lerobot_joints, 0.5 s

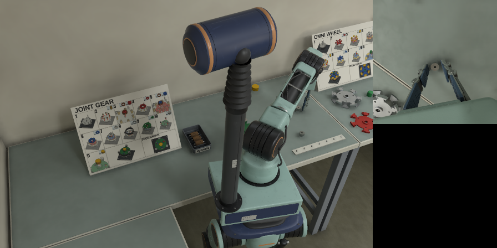R joints 45 69 18 55 -21 58 -10, 557 -398 29, 0 0 -100, 29 96 0, 40. Torso joints 395. Base. Camera -778 364 1224, 73 -10 -67, -16 -99 -2
{"j1.pos": 45.3, "j2.pos": 69.5, "j3.pos": 18.4, "j4.pos": 55.0, "j5.pos": -20.6, "j6.pos": 57.9, "j7.pos": -10.5, "grip.pos": 29, "t1.pos": 395.3, "forward.pos": 0.0, "left.pos": 0.0, "turn_left.pos": 0.0}

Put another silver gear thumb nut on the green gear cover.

{"j1.pos": 45.4, "j2.pos": 69.4, "j3.pos": 18.5, "j4.pos": 55.2, "j5.pos": -20.7, "j6.pos": 57.8, "j7.pos": -10.9, "grip.pos": 9, "t1.pos": 395.3, "forward.pos": 0.0, "left.pos": 0.0, "turn_left.pos": 0.0}
